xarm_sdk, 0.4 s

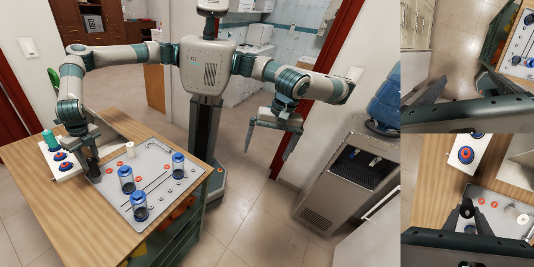R 688 -340 122, 0 0 -100, -97 23 0, 41. L 586 346 297, 0 0 -100, 0 -100 0, 128. Base. Camera 1125 201 727, -79 -15 -60, -24 97 8
right.set_servo_cartesian([687.6, -339.9, 122.2, 180.0, -0.1, -103.2])
right.set_gripper_position(272)
left.set_servo_cartesian([586.5, 345.9, 297.2, 180.0, 0.1, 0.0])
left.set_gripper_position(850)
base.move(0.0, 0.0, 0.0)

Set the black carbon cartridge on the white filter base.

right.set_servo_cartesian([686.2, -342.7, 129.6, 179.9, -0.1, -103.2])
right.set_gripper_position(220)
left.set_servo_cartesian([586.8, 345.9, 297.5, 180.0, 0.1, 0.0])
